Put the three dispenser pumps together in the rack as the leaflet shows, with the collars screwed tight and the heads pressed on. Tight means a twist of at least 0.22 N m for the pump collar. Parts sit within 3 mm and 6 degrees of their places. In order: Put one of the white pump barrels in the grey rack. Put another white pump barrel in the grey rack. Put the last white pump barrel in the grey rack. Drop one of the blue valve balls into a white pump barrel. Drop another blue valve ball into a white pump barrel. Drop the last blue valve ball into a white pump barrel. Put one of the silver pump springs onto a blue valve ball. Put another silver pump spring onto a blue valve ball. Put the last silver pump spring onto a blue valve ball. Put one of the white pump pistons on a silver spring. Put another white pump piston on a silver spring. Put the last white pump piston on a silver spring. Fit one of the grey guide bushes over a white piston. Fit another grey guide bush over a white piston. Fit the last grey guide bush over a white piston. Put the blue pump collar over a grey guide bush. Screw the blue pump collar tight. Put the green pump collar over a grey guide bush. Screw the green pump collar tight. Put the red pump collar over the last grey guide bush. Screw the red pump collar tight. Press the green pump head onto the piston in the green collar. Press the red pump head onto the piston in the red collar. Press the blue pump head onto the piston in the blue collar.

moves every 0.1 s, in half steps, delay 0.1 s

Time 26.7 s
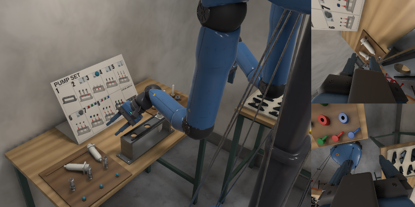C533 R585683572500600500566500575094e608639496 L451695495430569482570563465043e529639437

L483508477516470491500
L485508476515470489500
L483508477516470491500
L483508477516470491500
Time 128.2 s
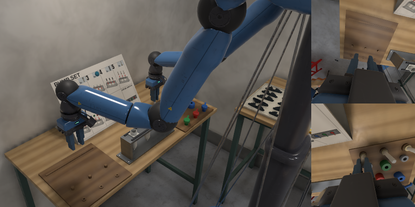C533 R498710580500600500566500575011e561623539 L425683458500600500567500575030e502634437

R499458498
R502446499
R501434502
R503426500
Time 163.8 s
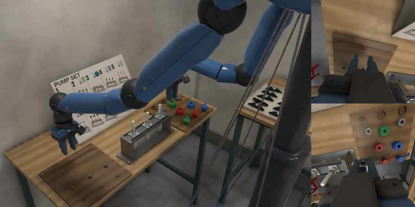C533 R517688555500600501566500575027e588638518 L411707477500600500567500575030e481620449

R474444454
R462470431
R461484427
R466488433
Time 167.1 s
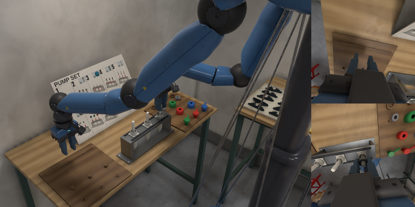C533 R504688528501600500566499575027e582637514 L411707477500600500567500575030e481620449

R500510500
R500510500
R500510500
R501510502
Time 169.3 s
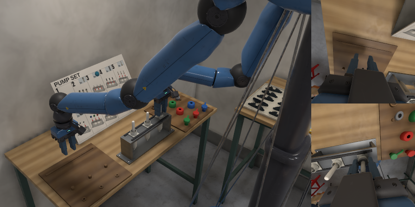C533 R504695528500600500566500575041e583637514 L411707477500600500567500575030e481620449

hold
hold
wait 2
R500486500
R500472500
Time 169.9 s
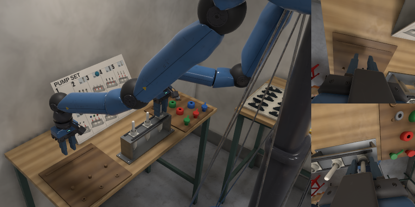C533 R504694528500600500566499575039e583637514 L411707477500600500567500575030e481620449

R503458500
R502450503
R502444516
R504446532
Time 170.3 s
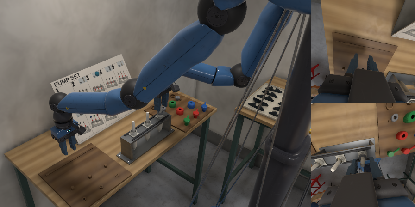C533 R504685529500600500566500575039e582637514 L411707477500600500567500575030e481620449

R509470553
R512498571
R513510579
R515514578
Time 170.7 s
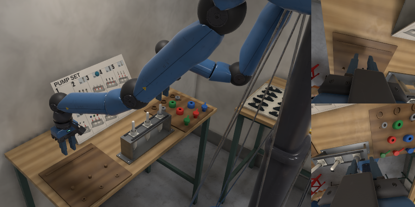C533 R506680542500600500566500575039e581636518 L411707477500600500567500575030e481620449

R513520575
R511528573
R510534572
R506538570
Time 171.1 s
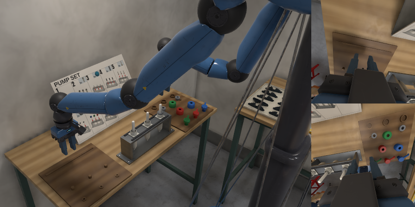C533 R509685558500600500566500575039e579635523 L411707477500600500567500575030e481620449

R504540569
R503546565
R504558546
R504568526
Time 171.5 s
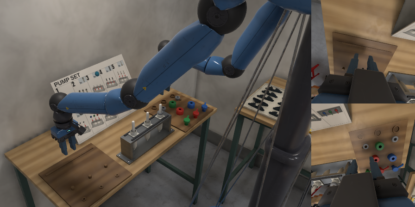C533 R509695573501600500566500575039e576633529 L411707477500600500567500575030e481620449

R503568510
R501562502
R502556499
R500550497
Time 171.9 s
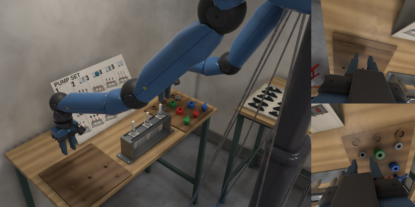C533 R510710575501600500566500575039e573632531 L411707477500600500567500575030e481620449

R499540498
R497532500
R499526498
R500518497
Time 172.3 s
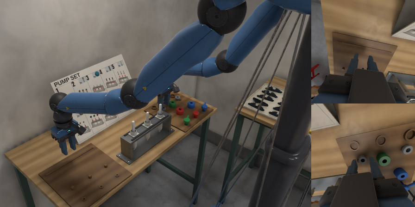C533 R510719575501600500566499575039e571630533 L411707477500600500567500575030e481620449

hold
R500500500
hold
hold
R500500500500500500484
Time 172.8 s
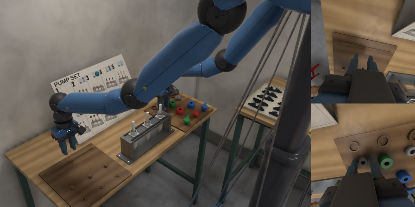C533 R510721575500600500566500575039e570630533 L411707477500600500567500575030e481620449

hold
hold
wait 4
R502500499500500500494
hold
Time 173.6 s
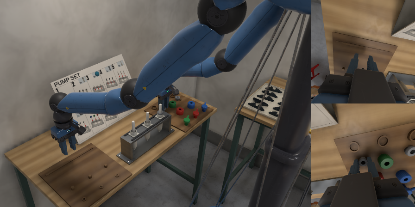C533 R510721575500600500566499575027e570630533 L411707477500600500567500575030e481620449

hold
hold
R501486502
R501470502
R498456501
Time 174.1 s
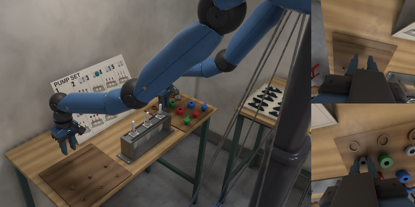C533 R510719575500600500566500575027e572631532 L411707477500600500567500575030e481620449

R500444500
R502428499
R503418500
R503414500
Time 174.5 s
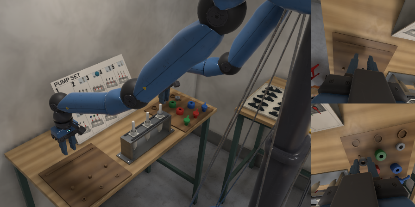C533 R510705575500600501566500575027e576633530 L411707477500600500567500575030e481620449

R502414499
R501416494
R498422484
R488446457
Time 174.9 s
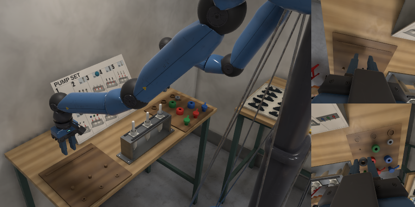C533 R510686574500600501566500575027e576633529 L411707477500600500567500575030e481620449

R478472429
R474484417
R473486416
R476486416
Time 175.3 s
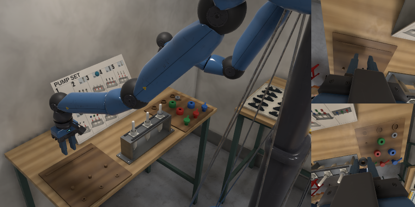C533 R506679559500600501566499575027e576634523 L411707477500600500567500575030e481620449

R475486419
R473486418
R468488419
R462494421
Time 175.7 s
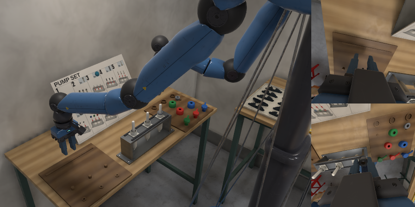C533 R500677541500600501566499575027e574634518 L411707477500600500567500575030e481620449

R460500425
R462500431
R470498438
R481500444
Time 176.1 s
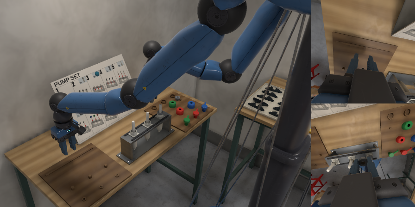C533 R491676525501600501566499575027e569632514 L411707477500600500567500575030e481620449

R492500449
R498500457
R500504466
R501508477
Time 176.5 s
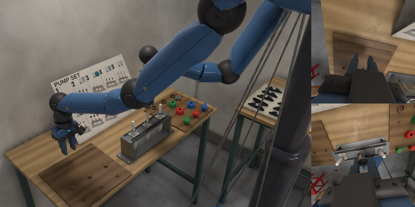C533 R490676514500600501566499575027e568632511 L411707477500600500567500575030e481620449

R501510487
R499508496
hold
hold
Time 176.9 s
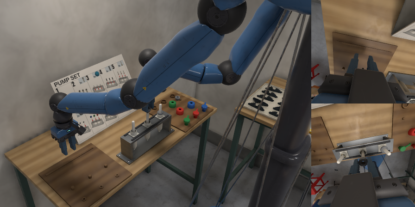C533 R489678512501600500566499575027e569632511 L411707477500600500567500575030e481620449

hold
hold
R500502500
R500506500
R501510502
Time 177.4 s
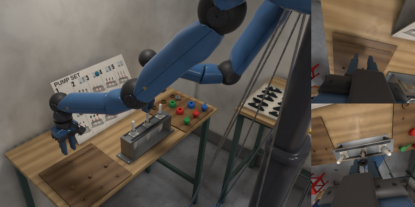C533 R489679512500600500566499575027e569632511 L411707477500600500567500575030e481620449

R501510502
R500510500
R500510500
R502510499
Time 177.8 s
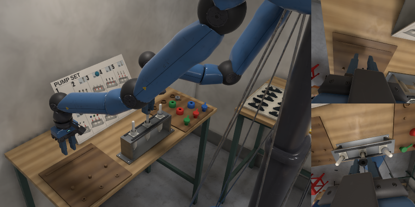C533 R489681512500600500566499575027e569633511 L411707477500600500567500575030e481620449

R502510499
R500510500
R500510500
R500510500
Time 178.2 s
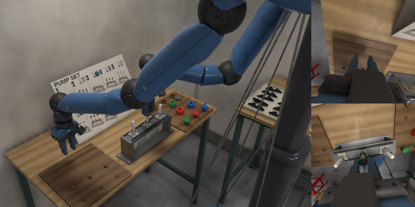C533 R489684512500600500566499575027e569633511 L411707477500600500567500575030e481620449

R502510499
R500510500
R500510500
R500510500
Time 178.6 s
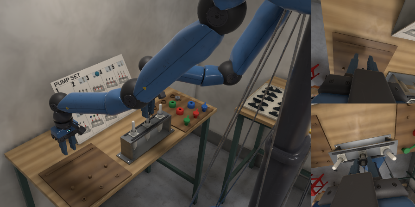C533 R489686512500600500566499575027e569633511 L411707477500600500567500575030e481620449

R500510500
R500510500
R500510500
R502510499
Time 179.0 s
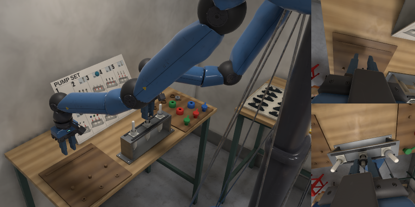C533 R489689512500600500566499575027e569633511 L411707477500600500567500575030e481620449

R502510499
R502510499
R500510500
R499510498
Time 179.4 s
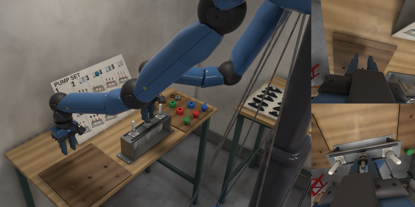C533 R489691512500600500566499575027e570633511 L411707477500600500567500575030e481620449

R499510498
R500510500
R498510501
R500510500
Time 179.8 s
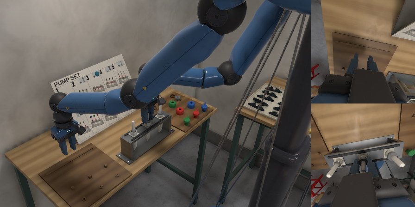C533 R489694512500600500566499575027e569633511 L411707477500600500567500575030e481620449

R500508500
R500506500
R501504502
R500500500
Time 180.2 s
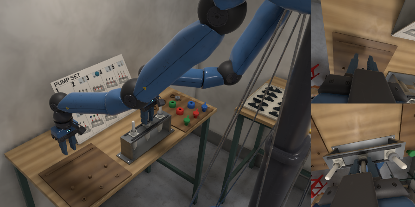C533 R489694512500600500566500575027e569633511 L411707477500600500567500575030e481620449

hold
hold
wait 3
R500500500500500500515
R500500500500500500512
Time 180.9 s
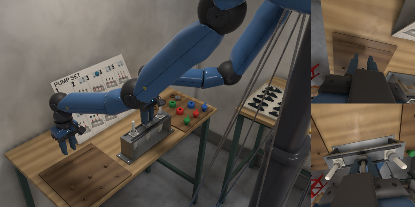C533 R489694512500600500566499575027e569633511 L411707477500600500567500575030e481620449

hold
hold
hold
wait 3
R502486499
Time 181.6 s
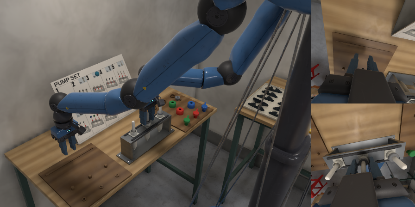C533 R489695512500600500566499575039e569633511 L411707477500600500567500575030e481620449

R502472499
R500458500
R498446504
R500440517
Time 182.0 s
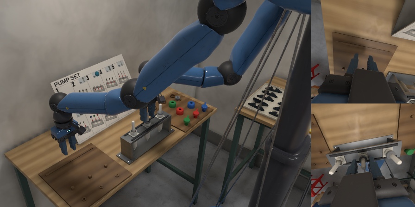C533 R489687512500600500566500575039e569633511 L411707477500600500567500575030e481620449

R503446535
R502470558
R501494579
R505504585
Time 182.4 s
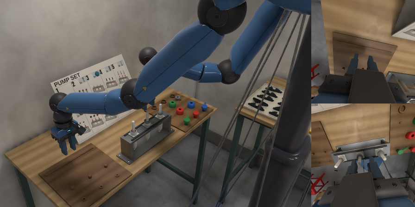C533 R489678522500600500566500575039e568632515 L411707477500600500567500575030e481620449

R516506583
R532510578
R544512574
R549510571
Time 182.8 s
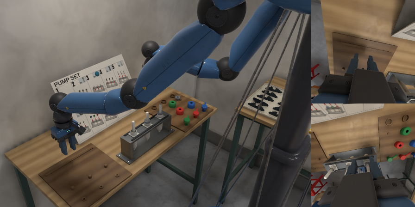C533 R494680540501600500566500575039e572633520 L411707477500600500567500575030e481620449

R549508571
R548510572
R546514570
R542516571
